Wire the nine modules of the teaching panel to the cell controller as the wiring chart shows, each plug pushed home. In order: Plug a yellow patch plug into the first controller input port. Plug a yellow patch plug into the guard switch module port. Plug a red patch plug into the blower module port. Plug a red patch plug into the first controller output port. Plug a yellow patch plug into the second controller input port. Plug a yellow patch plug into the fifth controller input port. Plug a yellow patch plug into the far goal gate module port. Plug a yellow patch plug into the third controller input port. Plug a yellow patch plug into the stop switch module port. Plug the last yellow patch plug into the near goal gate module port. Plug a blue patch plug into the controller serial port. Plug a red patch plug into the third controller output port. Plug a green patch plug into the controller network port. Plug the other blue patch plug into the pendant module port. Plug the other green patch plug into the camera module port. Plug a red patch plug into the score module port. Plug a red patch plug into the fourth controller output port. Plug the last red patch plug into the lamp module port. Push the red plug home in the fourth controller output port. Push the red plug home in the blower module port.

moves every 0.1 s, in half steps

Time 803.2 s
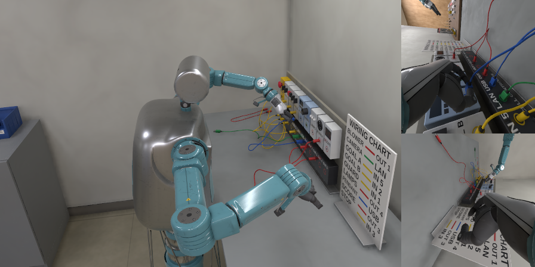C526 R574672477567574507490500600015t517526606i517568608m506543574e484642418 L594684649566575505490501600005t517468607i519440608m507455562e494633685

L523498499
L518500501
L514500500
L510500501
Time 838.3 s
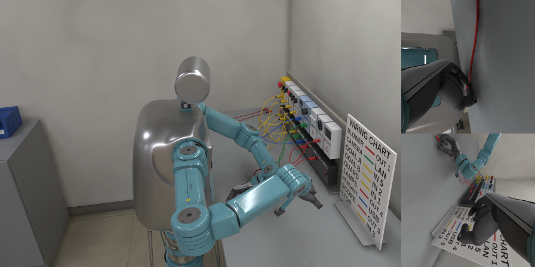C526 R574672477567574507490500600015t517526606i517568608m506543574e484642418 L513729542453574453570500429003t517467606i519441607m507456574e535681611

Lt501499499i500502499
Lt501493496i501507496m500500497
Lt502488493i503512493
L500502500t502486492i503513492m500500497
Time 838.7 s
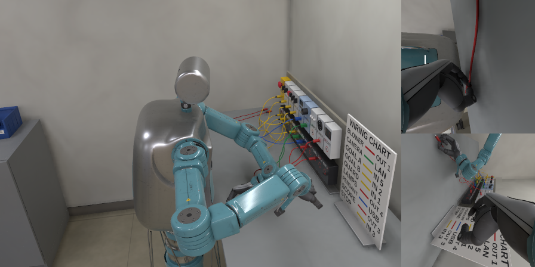C526 R574672477567574507490500600015t517526606i517568608m506543574e484642418 L513729542452574453570500429002t518466605i520442607m507456572e535681611

Lt502485492i502515492m500500497
Lm500500497
Lt502486493i502513493m500500497
Lt502485492i503514492m500500497
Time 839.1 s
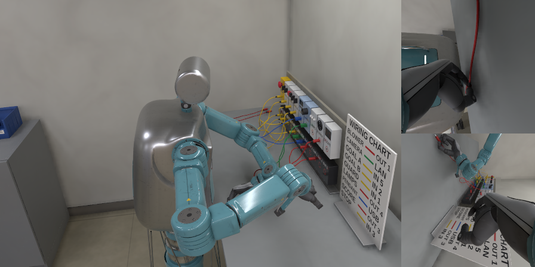C526 R574672477567574507490500600015t517526606i517568608m506543574e484642418 L513729542452574453570500429002t517466606i519442607m507456569e535681611

L500504500t502485491i502515491m500500497
Lm500500497
Lm500500497
hold
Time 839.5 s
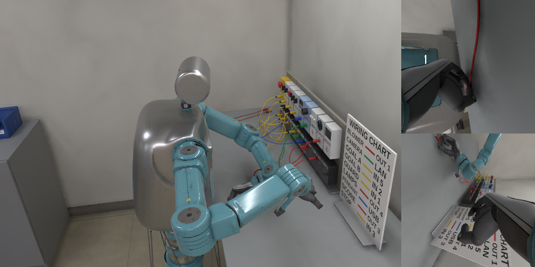C526 R574672477567574507490500600015t517526606i517568608m506543574e484642418 L513728542452574453570500429002t517466606i520443607m507456565e535681611

L500502500m500499498
L500490500
L500472500
L500444500500498500500t503486492i502513492m500500499
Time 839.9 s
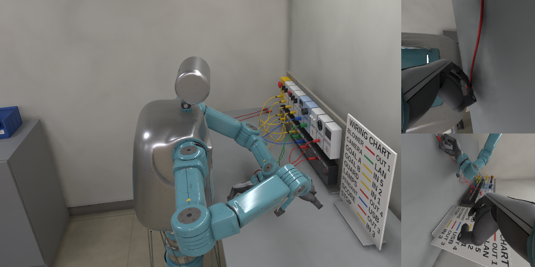C526 R574672477567574507490500600015t517526606i517568608m506543574e484642418 L513726542453574453570500429002t517466606i520443608m507455563e536680612

L504424501500496500500t502490495i500509495
L511412503500488500500t502493497i501507497
L520408505500480500500t501491495i502508495
L528420508501472501500t501490494i502509494
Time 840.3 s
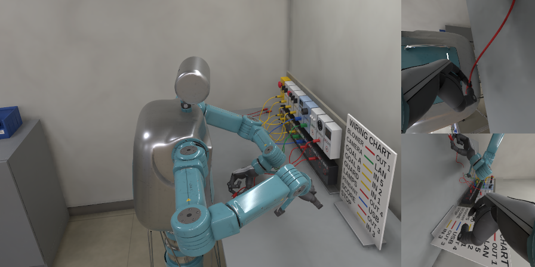C526 R574672477567574507490500600015t517526606i517568608m506543574e484642418 L516708542458575449576499436002t518466607i518443608m507455563e540672616

L534438508500466503500t501488493i502511493
L537448508499464501500t501489494i502510494
L537450508499464501500t500493497i501506497
L534450508500464500500
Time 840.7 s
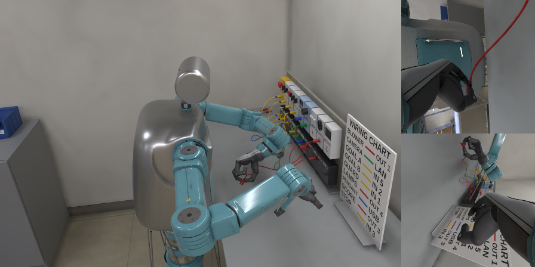C526 R574672477567574507490500600015t517526606i517568608m506543574e484642418 L524695544472574439591500458002t518466606i519443608m507455563e541667626

L534450508500464500500t501493496
L537450508499464501500
L537452508499464501500
L538456509500464500500
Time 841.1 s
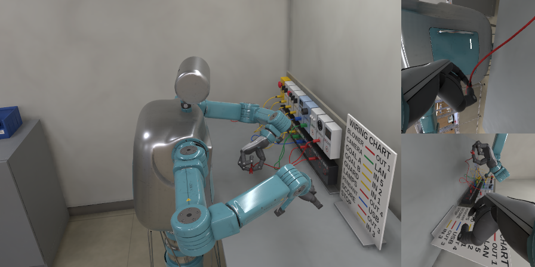C526 R574672477567574507490500600015t517526606i517568608m506543574e484642418 L533685545489574434599500483002t518466606i518443608m507455563e540662634

L537458510500464500500
L537460510500464500500
L537464510500464500500
L540468510500464500500
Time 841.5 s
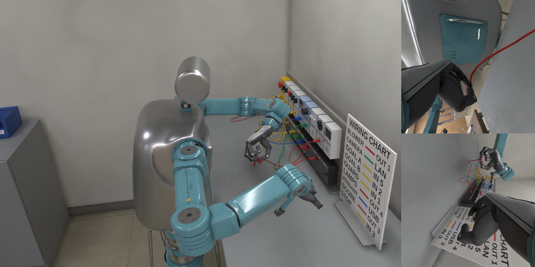C526 R574672477567574507490500600015t517526606i517568608m506543574e484642418 L541676547507575434599500510002t518466606i518443608m507455563e539657641

L541470512499464499500
L541472512497464500500
L538476512499464501500
L540480513500464500500
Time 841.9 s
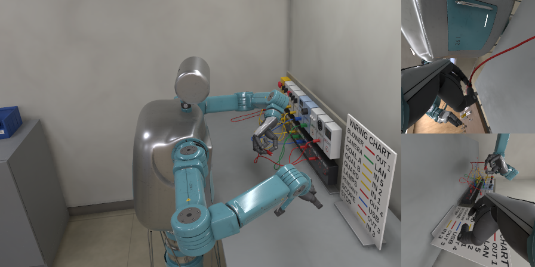C526 R574672477567574507490500600015t517526606i517568608m506543574e484642418 L551670550524574438593500537002t518466606i518443608m507455563e537654648

L543482513500464500500
L543484513500464500500
L543488513500464500500
L543490516500464500500
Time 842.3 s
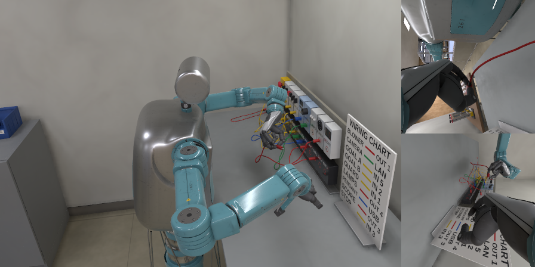C526 R574672477567574507490500600015t517526606i517568608m506543574e484642418 L561667553540574446580500560002t518466606i518443608m507455563e535650652

L543492516500462500500
L544494514500462500500
L544496514499464499500
L544500517500464500500
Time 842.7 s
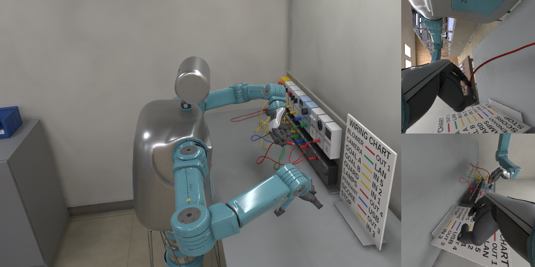C526 R574672477567574507490500600015t517526606i517568608m506543574e484642418 L571666557553574459560501580002t518466606i518443608m507455563e533646656

L544500517501464499500
L543502516501464499500t499493496
L543502516500464500500t500492496i502507496
L540504516500464500500t500490495i502509495
